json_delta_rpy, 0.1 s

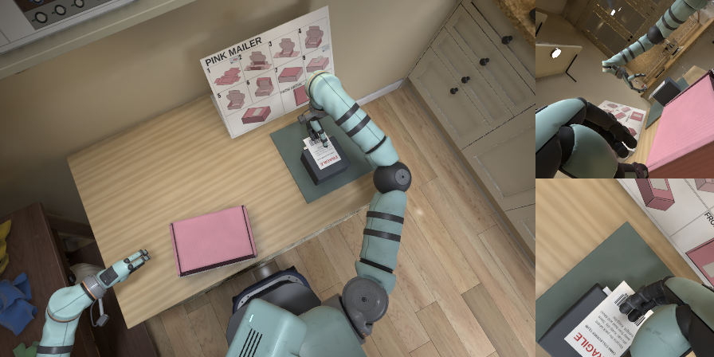R 528 -357 1028, -73 -1 -68, 68 1 -73, 58, tips 12 4 105, 18 75 106, 3 75 105. L 438 243 1015, 15 -55 -82, -21 79 -57, 17, tips 13 -25 105, 18 -54 105, 4 -54 105. Base. Camera 262 -54 1940, 24 -12 -96, -45 -89 0

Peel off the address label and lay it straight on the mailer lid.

{"right": {"position": {"x": 7.1, "y": -2.5, "z": -2.2}, "rotation": {"roll": -0.2, "pitch": -0.3, "yaw": -0.1}}}
